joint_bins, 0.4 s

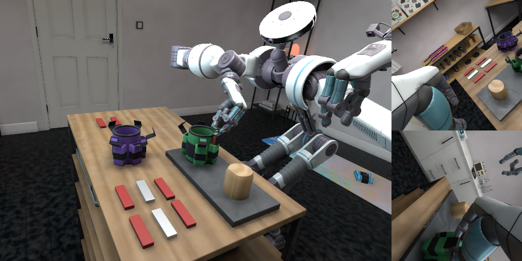R joints 128 10 -84 113 61 -58 -2, 595 309 136, 56 11 -82, -20 98 0, 10, tips 21 36 153, 23 79 155, 9 54 86. L joints 27 76 59 105 84 -105 4, 499 671 304, 0 0 -100, -100 0 0, 19, tips 22 -31 154, 22 -86 155, 8 -54 93. Torso joints 281. Camera 980 1054 463, -34 -86 -39, -94 33 10

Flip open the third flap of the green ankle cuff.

126 128 127 135 122 125 135 0 129 127 128 128 128 128 128 128 123 128 128 128 128 128 128 128 41 128 128 128 128 128 128 128 128 128 128
